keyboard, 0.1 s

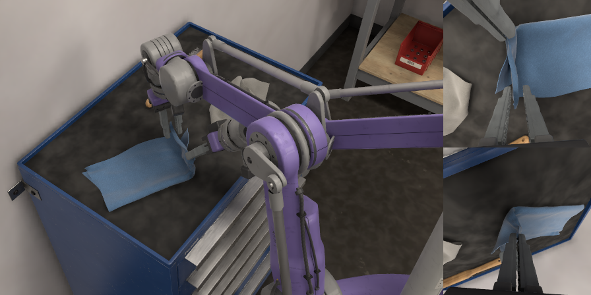R -43 945 769, -58 77 28, -74 -36 -57, 2. L -94 958 851, 5 100 0, -90 4 -44, 20. Camera 1974, 2 77 64, 100 -2 0

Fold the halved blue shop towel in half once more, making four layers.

R> x2 L> z3
